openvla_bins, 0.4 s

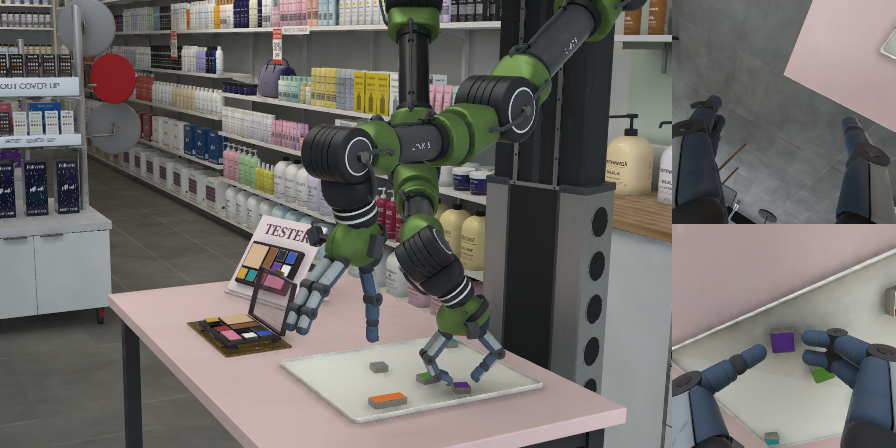R 211 267 1567, -1 98 19, -99 2 -16, 34, tips 0 -26 129, 12 25 131, -12 25 131. L 2 139 1250, -22 97 -3, 68 17 72, 126, tips 0 75 145, 12 -74 147, -12 -74 147. Base. Camera 1439, 1 -98 -19

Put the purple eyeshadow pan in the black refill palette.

128 132 129 128 128 128 69 128 128 128 128 128 128 128 128 128 128 128 128 128 128 128 255 128 128 128 128 128 128 128 128 128 128 128 128
